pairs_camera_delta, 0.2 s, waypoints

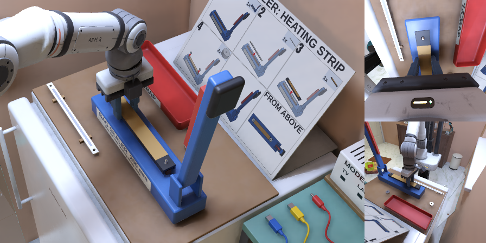R -124 -26 1325, -6 65 76, 84 -38 39, 29. Base. Camera 1077, 6 -65 -76

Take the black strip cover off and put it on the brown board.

position x=+2 y=-9 z=-11 rotation rx=+0.0 ry=+0.1 rz=-0.1 grip=-29 | base forward=+0 left=+0 turn_left=+0.0
